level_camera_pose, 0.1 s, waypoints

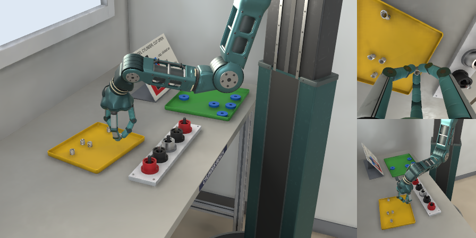R -178 697 1292, 0 100 0, 79 0 -62, 9, tips 0 -11 152, 12 7 152, -12 7 152. Base. Camera 1576, 0 45 90, 100 -1 0
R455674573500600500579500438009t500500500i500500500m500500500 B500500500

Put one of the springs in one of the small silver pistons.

R468669567500600500578500437000t500507496i490495494m511494494
